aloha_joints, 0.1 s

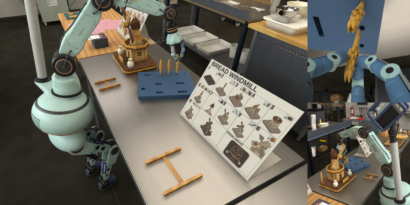R joints 30 25 78 -9 56 -43, 498 -336 132, 9 -28 -96, 95 32 -1, 10, tips 0 -26 146, 6 2 148, -6 2 148. Torso joints 230. Base. Camera -423 -1042 690, 56 56 -61, 70 -71 0
[0.515, 0.440, 1.357, -0.148, 0.984, -0.756, 0.07, 0.000, -0.026, 0.146, 0.006, 0.002, 0.148, -0.006, 0.002, 0.148, 0.230, 0.000, 0.000, 0.000]

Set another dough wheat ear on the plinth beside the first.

[0.516, 0.433, 1.335, -0.146, 1.013, -0.763, 0.00, 0.000, -0.025, 0.146, 0.000, 0.000, 0.144, 0.001, 0.000, 0.144, 0.230, 0.000, 0.000, 0.000]
